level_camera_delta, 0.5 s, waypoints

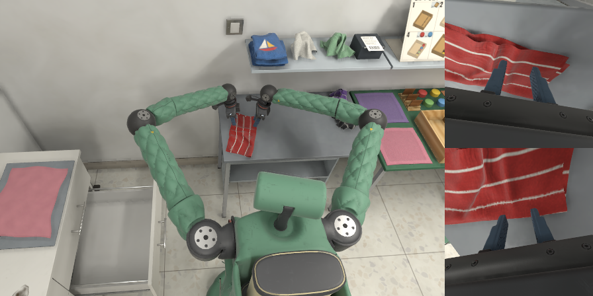R 224 1331 1210, -21 98 -4, 8 6 99, 39. L 108 1334 1223, 22 98 -1, 9 -1 100, 40. Base. Camera 2120, 2 79 61, 100 -3 0

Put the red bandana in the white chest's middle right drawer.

R508502560496504499500 L509502563498504500500 B500500500
